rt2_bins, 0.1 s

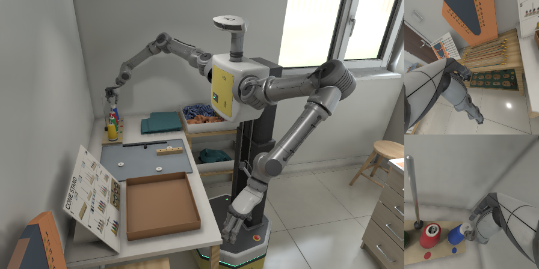R 571 -734 172, 5 5 -100, 74 -67 0, 18, tips 15 26 134, 17 73 136, 7 47 73, -11 45 65. L 378 617 214, 0 0 -100, -92 -40 0, 104, tips 9 10 133, 25 -112 135, 6 -113 135, -11 -113 131. Base. Camera 784 1188 948, -37 -79 -49, -91 42 2

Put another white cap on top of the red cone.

0 120 142 129 128 128 128 188 128 128 128 128 129 128 128 128 128 128 128 130 128 128 128 128 128 128 0 128 128 128 128 128 128 128 128 128 128 128 128 128 128 128
